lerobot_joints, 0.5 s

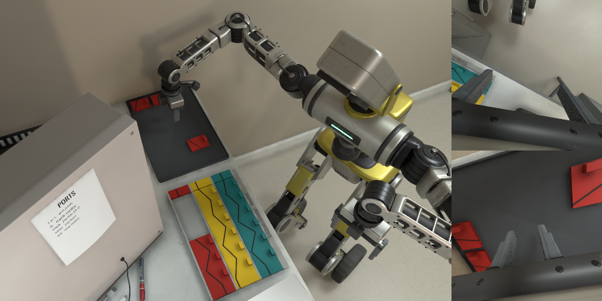R joints 54 101 -62 100 93 -81 19, 305 -550 70, -1 -5 -100, 33 94 -5, 38. L joints 102 60 -76 130 -70 104 -106, 309 209 197, 0 0 -100, 0 100 0, 110. Torso joints 296. Base. Camera 872 309 1176, -42 -44 -80, -72 69 1
{"right_j1.pos": 53.6, "right_j2.pos": 101.4, "right_j3.pos": -62.3, "right_j4.pos": 99.6, "right_j5.pos": 92.7, "right_j6.pos": -81.2, "right_j7.pos": 19.2, "right_grip.pos": 34, "left_j1.pos": 101.8, "left_j2.pos": 59.8, "left_j3.pos": -76.1, "left_j4.pos": 129.9, "left_j5.pos": -69.6, "left_j6.pos": 104.1, "left_j7.pos": -106.5, "left_grip.pos": 100, "t1.pos": 295.9, "forward.pos": 0.0, "left.pos": 0.0, "turn_left.pos": 0.0}

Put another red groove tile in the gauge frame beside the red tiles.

{"right_j1.pos": 52.0, "right_j2.pos": 106.1, "right_j3.pos": -67.5, "right_j4.pos": 82.7, "right_j5.pos": 98.5, "right_j6.pos": -76.7, "right_j7.pos": -2.7, "right_grip.pos": 34, "left_j1.pos": 101.8, "left_j2.pos": 59.8, "left_j3.pos": -76.2, "left_j4.pos": 130.0, "left_j5.pos": -69.6, "left_j6.pos": 104.1, "left_j7.pos": -106.5, "left_grip.pos": 100, "t1.pos": 296.0, "forward.pos": 0.0, "left.pos": 0.0, "turn_left.pos": 0.0}
